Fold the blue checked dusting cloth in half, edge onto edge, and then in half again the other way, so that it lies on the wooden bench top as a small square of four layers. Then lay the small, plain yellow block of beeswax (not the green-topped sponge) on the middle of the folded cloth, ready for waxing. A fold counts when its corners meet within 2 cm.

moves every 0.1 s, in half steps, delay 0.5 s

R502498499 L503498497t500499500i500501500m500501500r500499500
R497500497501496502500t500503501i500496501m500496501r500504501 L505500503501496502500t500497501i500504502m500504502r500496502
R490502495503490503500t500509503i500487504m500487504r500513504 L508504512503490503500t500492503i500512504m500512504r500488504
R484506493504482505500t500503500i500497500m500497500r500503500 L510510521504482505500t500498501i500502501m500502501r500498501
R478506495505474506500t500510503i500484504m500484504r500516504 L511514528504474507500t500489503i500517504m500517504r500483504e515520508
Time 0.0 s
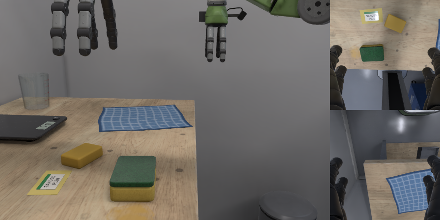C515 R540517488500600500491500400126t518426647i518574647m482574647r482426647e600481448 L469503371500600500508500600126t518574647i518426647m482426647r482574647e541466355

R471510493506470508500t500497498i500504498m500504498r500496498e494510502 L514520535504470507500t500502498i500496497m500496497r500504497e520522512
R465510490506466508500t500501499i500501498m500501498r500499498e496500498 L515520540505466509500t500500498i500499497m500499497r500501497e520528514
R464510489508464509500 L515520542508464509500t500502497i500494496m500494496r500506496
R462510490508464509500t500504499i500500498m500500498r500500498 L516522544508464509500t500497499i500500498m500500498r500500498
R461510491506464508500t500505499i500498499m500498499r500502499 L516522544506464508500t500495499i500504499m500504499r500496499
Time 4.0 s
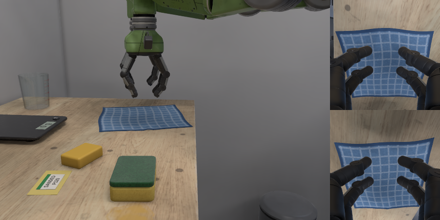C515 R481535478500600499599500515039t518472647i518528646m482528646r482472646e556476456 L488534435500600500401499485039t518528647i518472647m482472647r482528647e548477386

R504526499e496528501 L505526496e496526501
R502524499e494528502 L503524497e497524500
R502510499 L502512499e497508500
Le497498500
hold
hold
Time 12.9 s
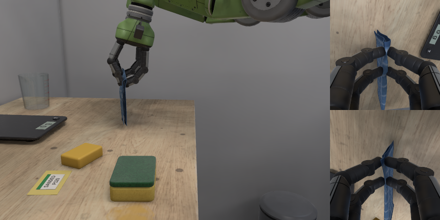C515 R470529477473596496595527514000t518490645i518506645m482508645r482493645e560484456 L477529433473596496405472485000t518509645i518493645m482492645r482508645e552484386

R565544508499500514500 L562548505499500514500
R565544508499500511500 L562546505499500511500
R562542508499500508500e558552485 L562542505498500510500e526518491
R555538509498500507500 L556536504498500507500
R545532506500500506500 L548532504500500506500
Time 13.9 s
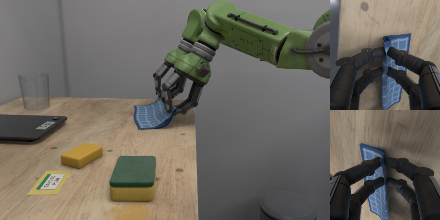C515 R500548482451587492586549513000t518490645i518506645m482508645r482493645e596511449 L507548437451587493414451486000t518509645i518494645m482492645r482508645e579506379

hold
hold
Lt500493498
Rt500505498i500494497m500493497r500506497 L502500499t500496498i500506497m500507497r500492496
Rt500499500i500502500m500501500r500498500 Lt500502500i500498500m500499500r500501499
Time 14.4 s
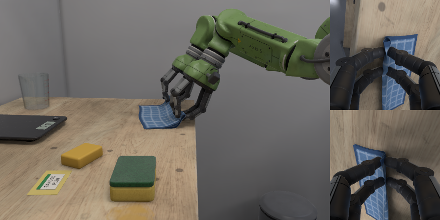C515 R504550482450586492585551513000t518490645i518506645m482508645r482493645e599516448 L510551438450586492415450487000t518509645i518494645m482492645r482508645e581508378

Rt500493501i500510502m500508501r500491501 Lt500508501i500490502m500492501r500508501
Rt500492501i500512502m500510502r500490502 Lt500509501i500488502m500490501r500510501
Rt500493501m500510502r500490502 Lm500490502r500509502
Rm500505501r500495501 Li500495501m500495501
hold
Rt500499500i500501500m500501500r500499500 Lt500502500i500498500m500498500r500502500
R504492499t500498500i500502500m500502500r500498500 L504492499i500498500r500502500
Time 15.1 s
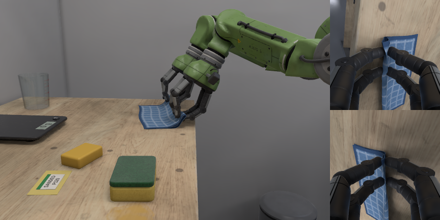C515 R504550482450586492585550513008t518487646i518511645m482511645r482489645e599516448 L510551438450586492415450487008t518513646i518489645m482489645r482511645e581508378

R509482498t500499500i500501500m500501500r500499500 L510482499
R514472498t500496500i500504500m500504500r500496500 L516472500t500503500i500497500m500497500r500504500
R518464500t500499500i500501500m500501500r500499500 L518466500t500501500i500499500m500498500r500502500
R520464499t500496500i500504500m500505500r500496500 L517464501t500504500i500496500m500496500r500504500
R516468497m500503500r500497500 L516468500
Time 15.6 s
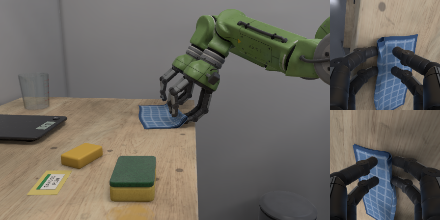C515 R504550482450586492585550513021t518481647i518519646m482518647r482481647e599516448 L510550438450586492415450487022t518519646i518481647m482481647r482519647e581508378

R509480498 L510478499
hold
L502498499
hold
Ri500501500m500501500r500499500 Lt500501500i500499500m500499500r500501500
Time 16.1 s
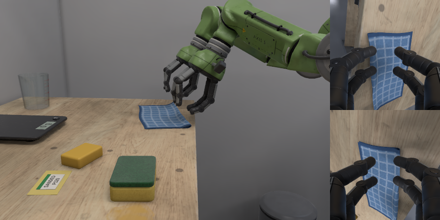C515 R508542483450586492585551513029t518477647i518523647m482523647r482478647e600515448 L514542439450586492415450487029t518523646i518477647m482477647r482523647e582507378

R500496494503494500500 L498496486
R498494488507486499500t500499500 L493492467500502497500m500498500
R494494484513478497500i500501500m500501500r500499500 L484488445500504494500t500502501i500498500m500497500r500502500
R493492480515470495500 L478486432502504493500m500499500
R492492478517468496500t500499500i500501500m500501500r500499500 L475484424502504493500t500504500i500496500m500497500r500504500
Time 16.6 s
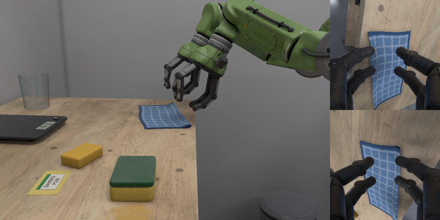C515 R508541483450586492585550513032t518476647i518524647m482524647r482476647e600515448 L515541439450586492415450487032t518524646i518476647m482476647r482524647e582507379

R493490477517466496500 L475482421502504493500t500501500i500499500m500499500r500501500
R495492478517466496500t500498500i500502500m500502500r500499500 L476482423501504492500t500504500i500496500m500496500r500504500
R493490480516468497500t500499500i500501500m500501500 L476482426501504492500t500501500i500499500m500499500r500501500
R493492480516468497500t500498500i500502500m500502500r500498500 L473482426499504493500t500504500i500495500m500495500r500505500
R493492480517466496500t500499500i500501500m500501500r500499500 L472482424499504493500t500500499i500499500m500499500r500501500
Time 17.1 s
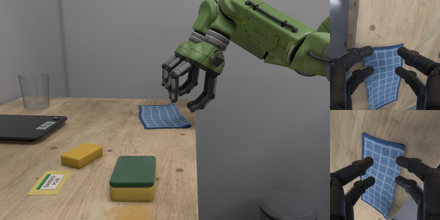C515 R506540479454588492582546536034t518475647i518525647m482525647r482475647e597514448 L510539425454589495412454489037t518527647i518474647m482474647r482526647e582510370

R492494478517466496500t500498500i500502500m500502500r500498500 L473482423501504492500t500504500i500495500m500495500r500505500
R492494475517468496500t500499500i500501500m500501500 L476484420502504493500t500501500i500499500m500499500r500501500
R493494477516468494500t500499500i500501500 L476486423502504493500t500505501i500495500m500495500r500505500
R495496478512466492500 L477490427502504490500t500501500i500499500m500499500r500501500
R493498480509466489500i500501500m500501500r500499500 L478492432504504489500t500505500i500495500m500495500r500505500
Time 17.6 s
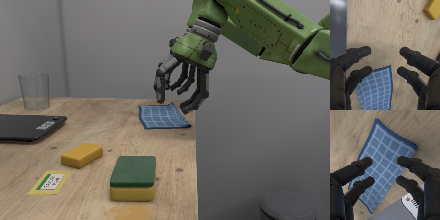C515 R504538474460591493567535565038t518473647i518527647m482527647r482473647e594512448 L503534406460592498408460492045t518531647i518469647m482469647r482531647e580510361

R492498481509466489500 L477494433504504489500t500500499i500499500m500499500r500501500
R490498479509466489500t500499500 L477494433503504492500t500505500i500495500m500495500r500505500
R492500478509466489500 L477496433503504492500t500501500i500499500m500499500r500501500
R492500478511466491500i500501500 L478496432505504490500t500505500i500495500m500495500r500505500
R493500477511464491500 L480494430504506489500t500501500i500499500m500499500r500501500
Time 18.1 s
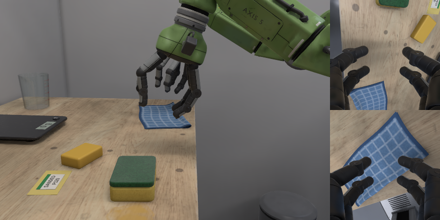C515 R502538469468594493546522586040t518472647i518528647m482528647r482472647e589509448 L497531386468595502405468495052t518534647i518466647m482466647r482534647e577509355

R493500477509466489500 L480494430502506490500t500505500i500495500m500495500r500505500
R493500480511466488500m500501500r500499500 L480494433503504492500t500501500i500499500m500499500r500501500
R492502481511468491500t500499500 L478494437505504490500t500504500i500495500m500495500r500505500
R493502482509470492500 L481494440503504492500t500501500i500499500m500499500r500501500
R494500484506474492500 L483494452502504493500t500503500i500496500m500496500r500504500
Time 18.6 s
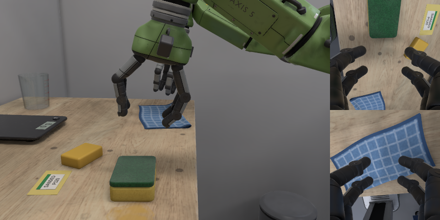C515 R500538463479598494517510598042t518471647i518529647m482529647r482471647e583504448 L491531369477597508403478499061t518539647i518462647m482462647r482538647e571506349

R498498488505482493500 L490496464502502496500
R499500493503490497500 L496496480
L501496492500500500500
R503498500
hold
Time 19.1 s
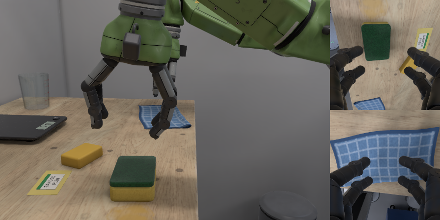C515 R498539459489599498490501599043t518470647i518529647m482529647r482471647e577500446 L486530353486598512401486502068t518542647i518458647m482458647r482542647e564500343

hold
hold
L501500502
R501498502 L501500504
hold
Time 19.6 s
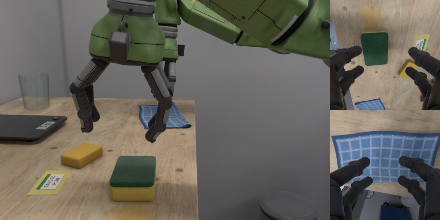C515 R497539458490600499485500599043t518470647i518529647m482529647r482471647e576499446 L485529350487598512401486502071t518543647i518456647m482456647r482544647e563500342

hold
hold
R501514502502500496500
R501528504502500490500
R501542507501500486500
R499548508501500486500
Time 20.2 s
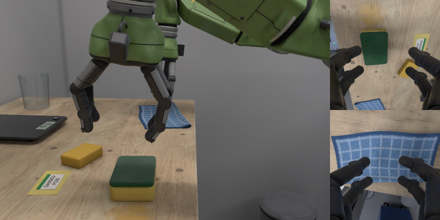C515 R497539458490600499485500599043t518470647i518529647m482529647r482471647e576499446 L485529351487598512401486502071t518543647i518456647m482456647r482544647e563500342

R501546507
R501538504
R504526502
R506514500
R503506500
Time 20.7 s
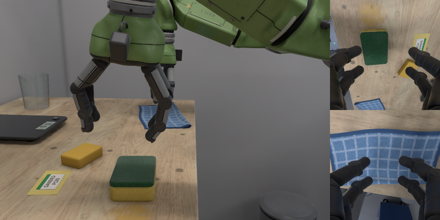C515 R497544459497600500485500599043t518470647i518529647m482529647r482471647e574499446 L485529351487598512401486502071t518543647i518456647m482456647r482544647e563500342

hold
hold
hold
Rm500501499
R503502500500498500500r500499499
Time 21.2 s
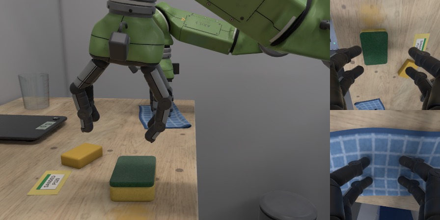C515 R497554460500600500485500599043t518470647i518529647m482529647r482471647e573501447 L485529351487598512401486502071t518543647i518456647m482456647r482544647e563500342

hold
R503502500
Ri500501500
hold
R502504499m500500501r500500501
hold
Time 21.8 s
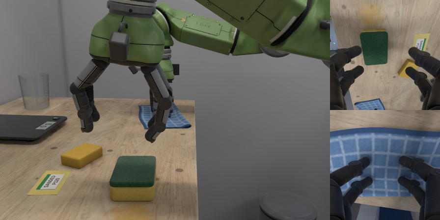C515 R497554460500600500485500599043t518470647i518529647m482530646r482470646e573501446 L485529351487598512401486502071t518543647i518456647m482456647r482544647e563500342

hold
R503502500
Rt500501500i500499500m500499500r500501500
R503504500t500504499i500494499m500494499r500506499
Rt500508498i500489497m500489497r500511497
Rt500510498i500486497m500486497r500514497
Rt500509498i500488497m500488497r500512497
Rt500507499i500491498m500491498r500509498
Rt500506499i500493499m500493499r500507499
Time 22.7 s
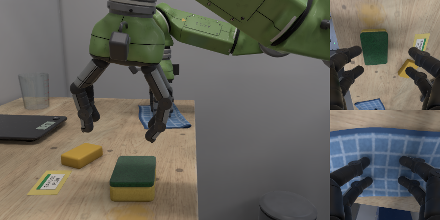C515 R497554460500600500485500599043t518470647i518529646m482529647r482471647e573501446 L485529351487598512401486502071t518543647i518456647m482456647r482544647e563500342

R503500500t500505499i500495499m500494499r500506499
R503502500t500504500i500495500m500495500r500505500
Rt500501501i500499501m500499501r500501501
R501502502i500502502m500502502r500498502
R501504502t500499502i500503502m500503502r500497502
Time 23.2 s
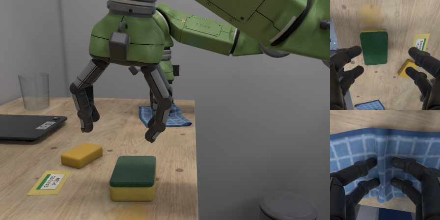C515 R497555460500600500485500599015t518483644i518514643m482514643r482486643e573502446 L485529351487598512401486502071t518543647i518456647m482456647r482544647e563500342

Rt500498502i500503502m500503502r500497502
R503504500i500503502m500503502r500497502
Rt500501500i500499500m500500501r500500501
R503504500502500499500t500500501i500500501m500500501
Rt500503500i500495499m500496499r500504499
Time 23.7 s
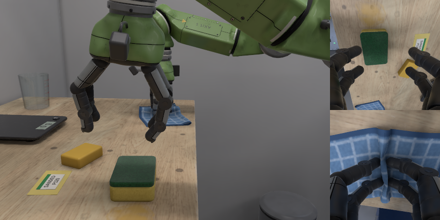C515 R497555460500600500485500599008t518487644i518511644m482510644r482490644e573502447 L485529351487598512401486502071t518543647i518456647m482456647r482544647e563500342

Rt500506498i500492497m500492497r500508497
R503504500t500507498i500491497m500491497r500509497
R503502500i500493497m500492497r500508497
hold
Rt500505499i500493498m500492497r500509497
hold
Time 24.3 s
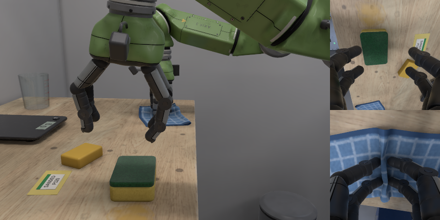C515 R497554460500600500485500599006t518488645i518510645m482510645r482490645e573502446 L485529351487598512401486502071t518543647i518456647m482456647r482544647e563500342

Ri500493497
Rt500506498i500492497m500491497
R501496502
R501482504506500500500r500510497
R501462507510502502500i500491496m500490496r500510496
R501444507515502503500t500506497
R500430516518500503500t500507497
R499422530520500502500
R497424542518500500500
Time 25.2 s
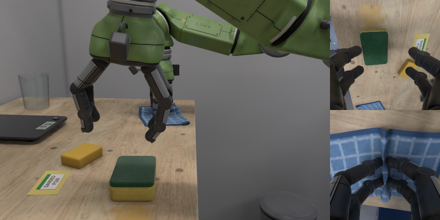C515 R497554460500600501485499599001t518491645i518508645m482508645r482491645e573501446 L485529351487598512401486502071t518543647i518456647m482456647r482544647e563500342

R496432548517500501500
R495446544514500501500
R496460532508500501500
R498474520506500500500
R502488509
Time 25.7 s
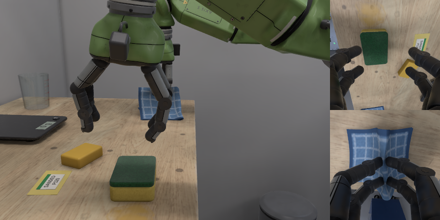C515 R496536467498599517485483597001t518491645i518508645m482509645r482492645e572495445 L485529351487598512401486502071t518543647i518456647m482456647r482544647e563500342

R503496500503500500500
hold
hold
hold
hold
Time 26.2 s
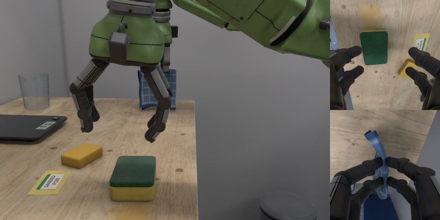C515 R495527475497597524486476596001t518491645i518508645m482509645r482492645e570490447 L485529351487598512401486502071t518543647i518456647m482456647r482544647e563500342

hold
hold
hold
hold
hold
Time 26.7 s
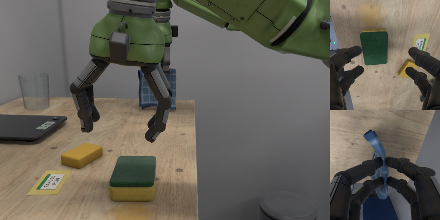C515 R495526475497597525486475596001t518491645i518508645m482509645r482492645e570490447 L485529351487598512401486502071t518543647i518456647m482456647r482544647e563500342

hold
hold
hold
hold
R504506486507500502500
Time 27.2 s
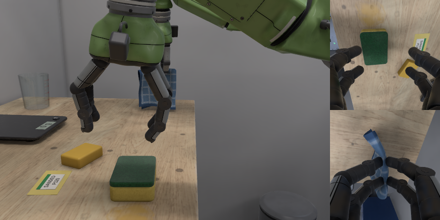C515 R495526475497597525486475596001t518491645i518508645m482509645r482492645e570490447 L485529351487598512401486502071t518543647i518456647m482456647r482544647e563500342

R507514468515500503500e517506477 Le497502500
R510524450521500503500r500510496e527506464
R511526438527500504500e527512461
R514534430527500504500
R513540426524500503500
R511546427521500503500
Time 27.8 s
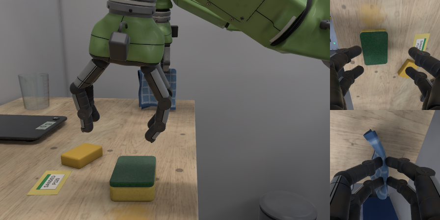C515 R495528473496596528486472595001t518491645i518508645m482509645r482492645e572491444 L485529351487598512401486502071t518543647i518456647m482456647r482544647e563500342

R511544430518500503500
R512544431514500504500
R512542431510500502500
R512538440508500501500
R510532450507498502500
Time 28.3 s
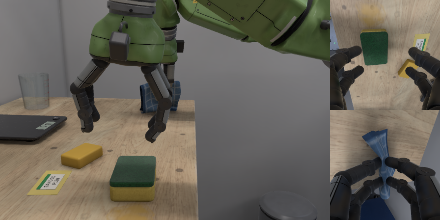C515 R498536456493587548487451586000t518491645i518508645m482509645r482492645e578496434 L485529351487598512401486502071t518543647i518456647m482456647r482544647e563500342

R507526462504498502500
R505518475501500502500
R504510489
R505504496500500500500
R503498500
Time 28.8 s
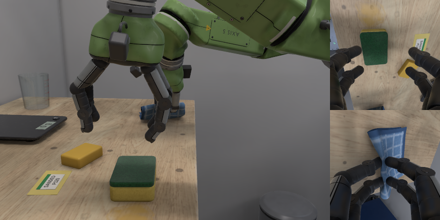C515 R500547440492581559488441580000t518491645i518508645m482509645r482492645e579500427 L485529351487598512401486502071t518543647i518456647m482456647r482544647e563500342

hold
hold
hold
Rt500505498i500492497m500491496r500508496
Rt500499500i500499500m500498499r500501499
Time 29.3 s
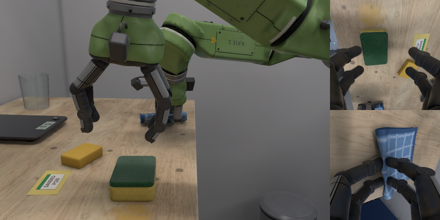C515 R501551435491580560488439579000t518491645i518508645m482509645r482492645e578500426 L485529351487598512401486502071t518543647i518456647m482456647r482544647e563500342

Rt500493501i500507501m500506501r500493501
Rt500491501i500510501m500509501r500490501
Rt500492502i500511502m500510502r500490502
Rt500496501i500506501m500506501r500494501
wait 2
R503494497t500498500i500502500m500502500r500498500
R502486493
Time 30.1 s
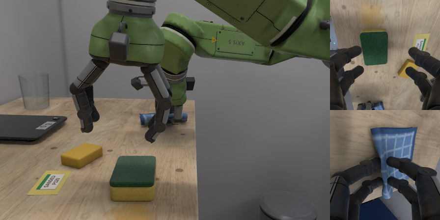C515 R501550435491580560488439579014t518484646i518514646m482514646r482486646e578500426 L485529351487598512401486502071t518543647i518456647m482456647r482544647e563500342

R504478486t500496500i500504500m500504500r500496500
R506470482
R507466481t500496500i500504500m500504500r500496500
R506468482
R504478486
hold
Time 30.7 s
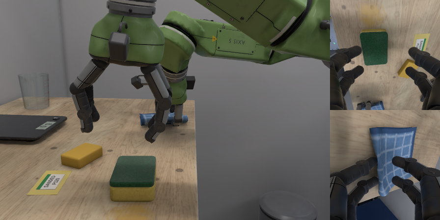C515 R501549434491580560488439579023t518480647i518519647m482520647r482480647e578499425 L485529351487598512401486502071t518543647i518456647m482456647r482544647e563500342

R503496500
hold
hold
hold
R500490513494506502500t500499500i500502500m500501500r500499500 L487502519498508501500
